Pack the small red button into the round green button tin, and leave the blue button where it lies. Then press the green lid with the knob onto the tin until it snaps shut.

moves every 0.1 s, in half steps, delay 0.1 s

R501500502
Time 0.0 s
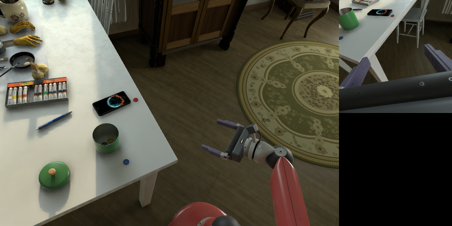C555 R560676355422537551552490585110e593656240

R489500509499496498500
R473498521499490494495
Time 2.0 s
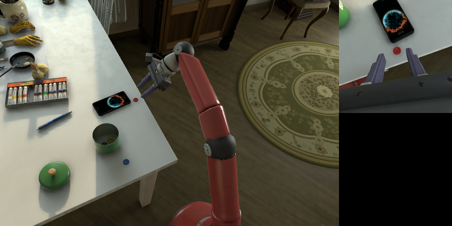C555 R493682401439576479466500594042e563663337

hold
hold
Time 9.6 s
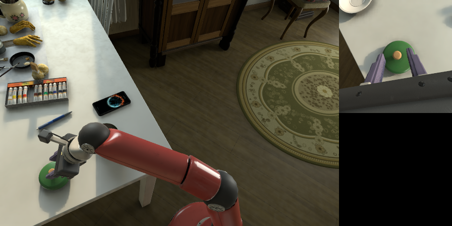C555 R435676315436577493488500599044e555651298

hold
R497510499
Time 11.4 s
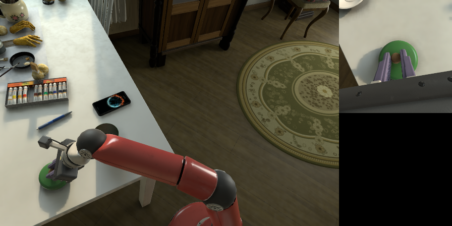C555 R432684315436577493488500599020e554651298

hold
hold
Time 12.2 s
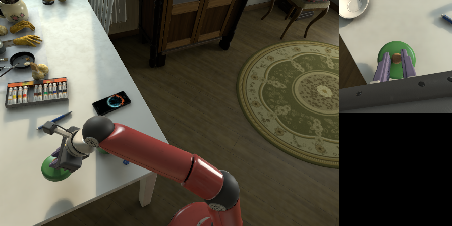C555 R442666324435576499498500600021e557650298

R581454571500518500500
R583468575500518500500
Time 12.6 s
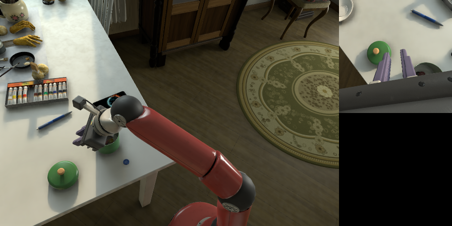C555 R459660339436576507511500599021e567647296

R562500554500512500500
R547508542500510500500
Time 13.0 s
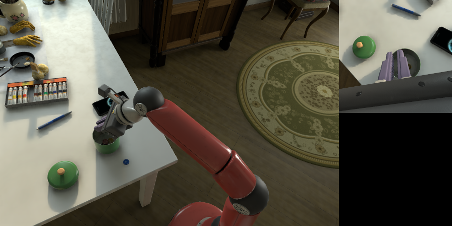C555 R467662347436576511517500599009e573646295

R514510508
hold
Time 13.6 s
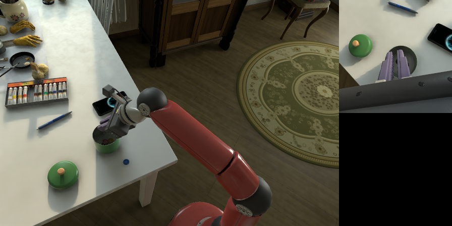C555 R465662344436576511517500599011e573646294

R440512421500482500529
R433526412500478500500
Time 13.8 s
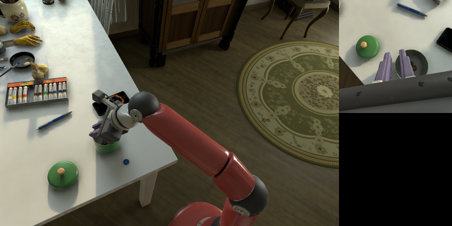C555 R457663334436577506509500600038e570646295

R431534413500476500514
R435542420500476500500
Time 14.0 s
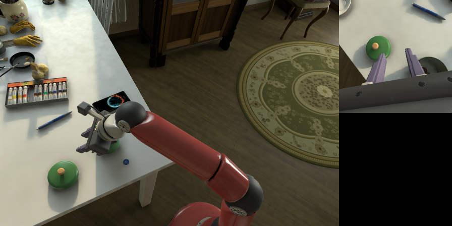C555 R452666328436577502502500600044e567647295

R442546427500478500500
R456542449500484500500
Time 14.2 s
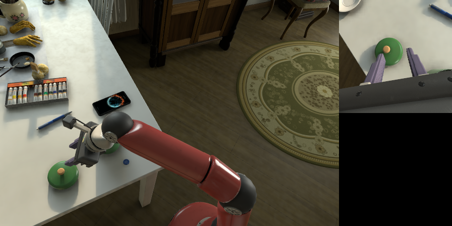C555 R444673319437577496493500600044e563648296

R473536469500490500500
R489520488
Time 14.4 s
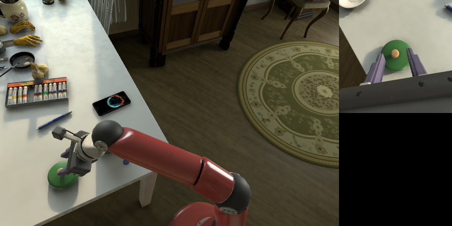C555 R441676316437577494490499599044e561648296

hold
hold
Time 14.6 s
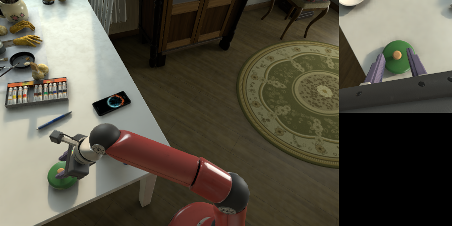C555 R441677316437577494490500599044e561648296

hold
R497508499
R492520498498500501497
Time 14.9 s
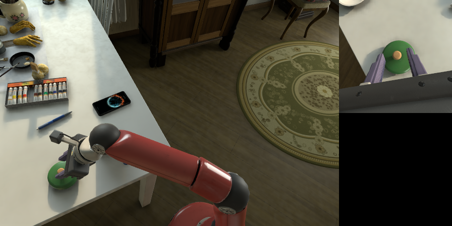C555 R440678316437577494490500599044e560649296

R490526499498500501507
R495520499500500500504
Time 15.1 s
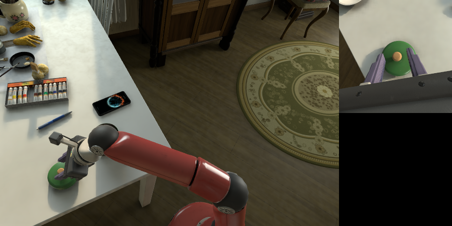C555 R439680316437577493490500599041e560649296

R499514498
R499510498501500502507
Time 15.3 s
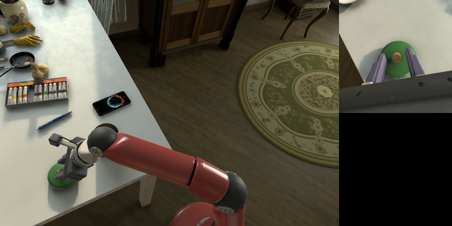C555 R439682316437577493490500599037e560649296

R500510500
R502508499
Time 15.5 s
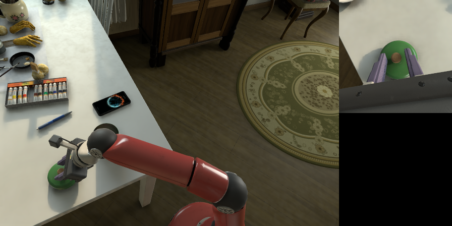C555 R439684316436577494490500599037e560649296

hold
hold
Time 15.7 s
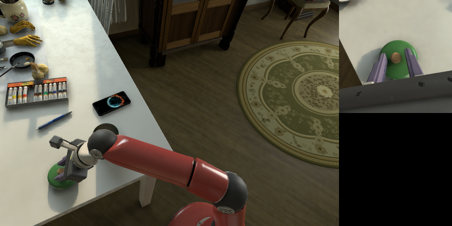C555 R439684316436577494490500599037e560649296

hold
R502498499500500500472
hold
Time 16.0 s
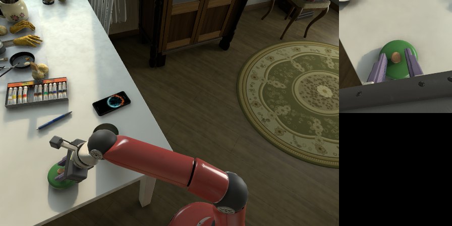C555 R439684316436577494490500599026e560649296

hold
hold
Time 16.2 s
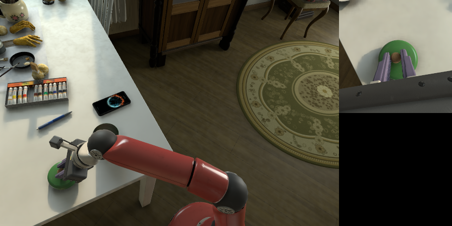C555 R439684316436577494490500599020e560649296

hold
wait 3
R504476502
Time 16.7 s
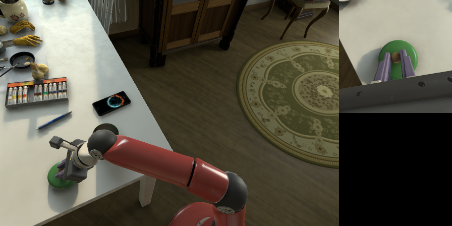C555 R439684316436577494490500599019e560649296

R509450508500502500500
R522426522500508500500
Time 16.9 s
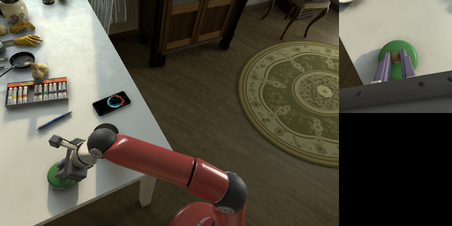C555 R440678317436577494491500600019e560649296

R534416535500512500500
R549416552500516500500
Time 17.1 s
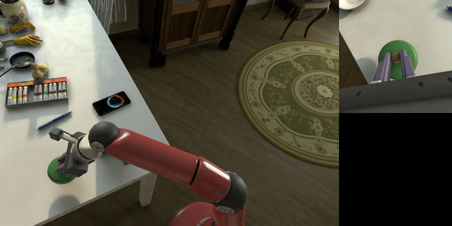C555 R443669321436577497496500600019e560649296

R559428563500518500500
R569444571500518500500
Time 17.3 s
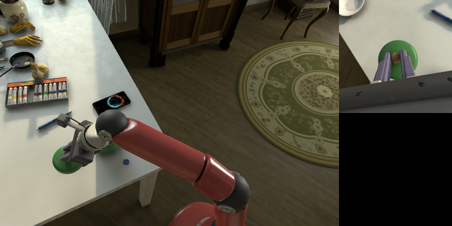C555 R450662328436577501502500600019e562648297

R572458576500518500500
R571476574500516500500
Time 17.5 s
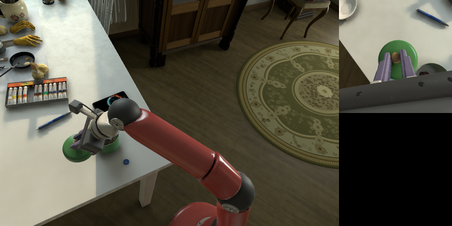C555 R457658336436577505509500600019e566647297

R565492568500516500500
R554506554500512500500
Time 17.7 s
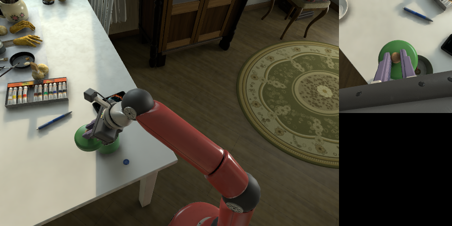C555 R462658342436577508513500599019e569646296

R539516540500510500500
R526524524
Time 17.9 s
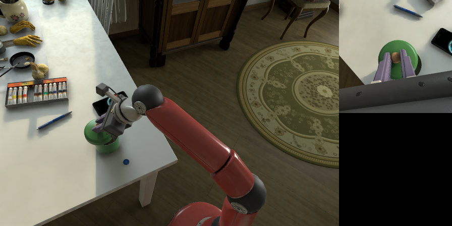C555 R467661347437577510517501599019e572646295

R515524514
R510514506
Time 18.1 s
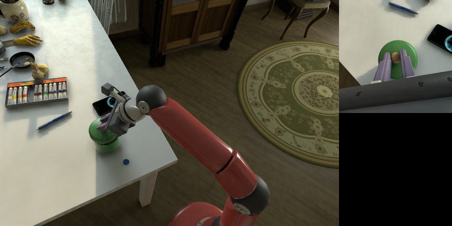C555 R468663348437577510517500599019e573646295

hold
R502498499
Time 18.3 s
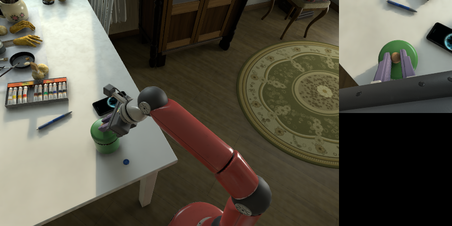C555 R468663348437577511517500599019e574646294

hold
hold
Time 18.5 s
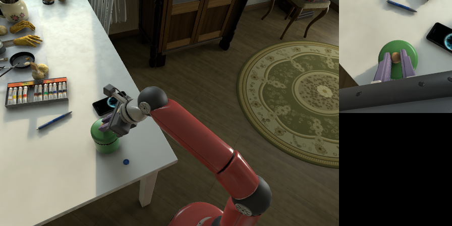C555 R468663348437577511517500599019e573646295

hold
R503510498500502500500
R503522498
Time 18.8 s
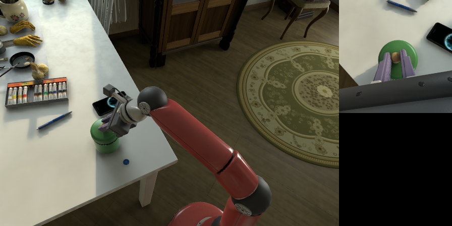C555 R468665348437577511518500598019e574646294

R503526498
R503524501
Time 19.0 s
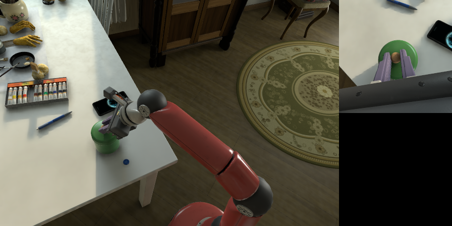C555 R468668348437577511518500598019e574645294

R503522501
R502520499
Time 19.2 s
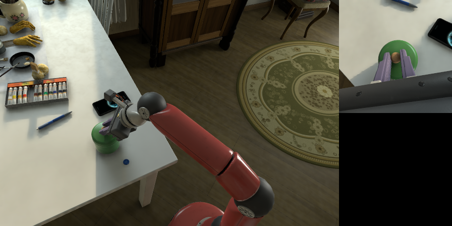C555 R468670348437577511518500598019e575645293

R503512498
hold
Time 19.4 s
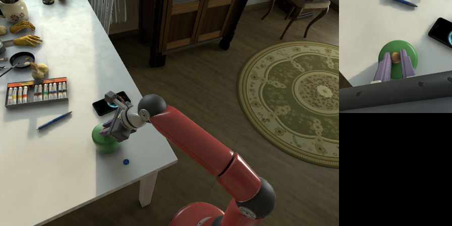C555 R468670348436576512518500598019e576645293

hold
R502506499
R502504499499500498520
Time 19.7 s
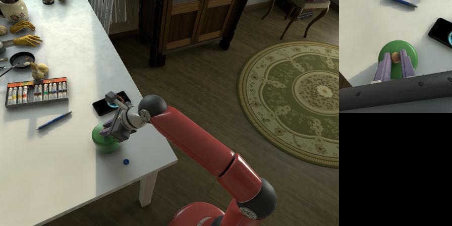C555 R468670348436576512518500598019e576645293

R503502498
hold
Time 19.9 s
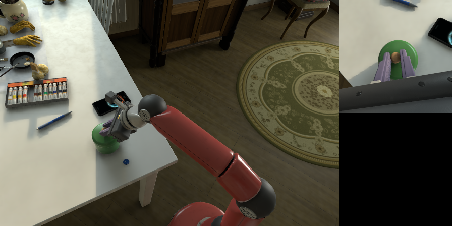C555 R468671348436576511518500598032e576645293

hold
R503494501499500498510
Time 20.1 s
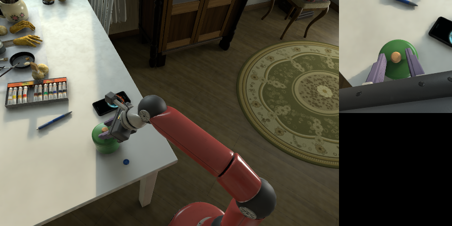C555 R468670348437576511518500598039e576645293

R504480500
R509462499500500500510
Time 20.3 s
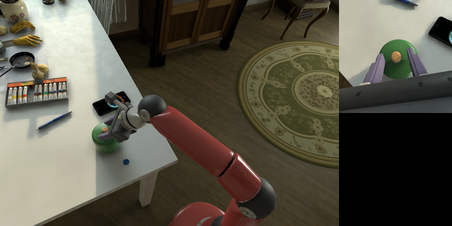C555 R468669348437577511518501598049e575645293

R517442497
R523432496500500500510
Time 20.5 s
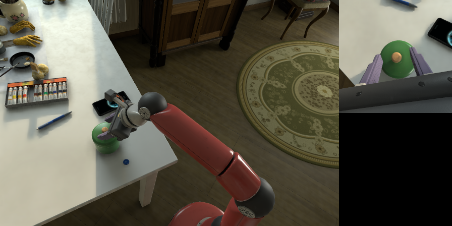C555 R470664347437577511518500598060e575645293

R529430495
R534434494500500500510
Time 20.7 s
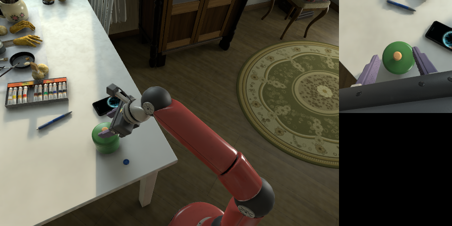C555 R472657347437577511518500598070e575645294

R531448494
R523464496
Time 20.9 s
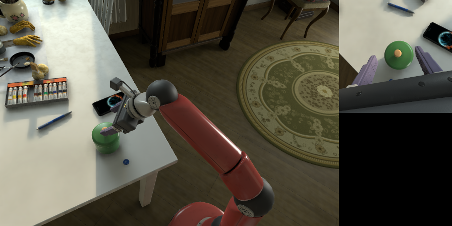C555 R475652347437577511518500598080e575645294

R512482497
hold
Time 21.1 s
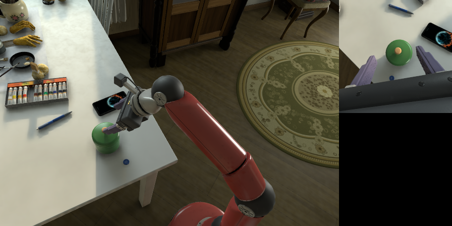C555 R477649346437577511518500598080e575645294

hold
hold
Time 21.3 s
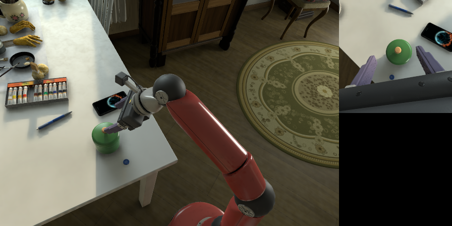C555 R477649346437577511518500598080e575645294

hold
hold
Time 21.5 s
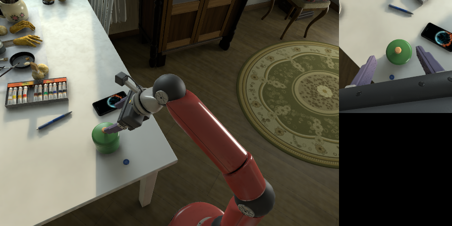C555 R477649346437577511518500598080e575645294

hold
hold
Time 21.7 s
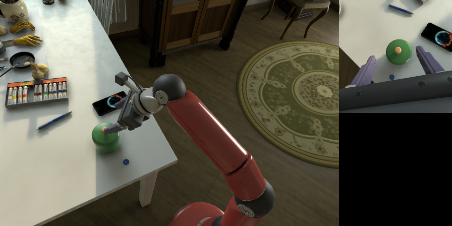C555 R477649346437577511518500598080e575645294

hold
hold
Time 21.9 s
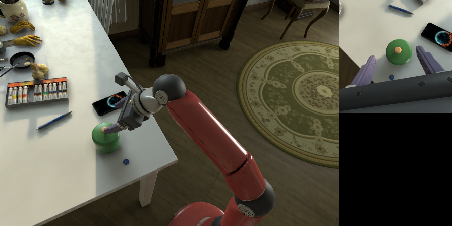C555 R477649346437577511518500598080e575645294

done
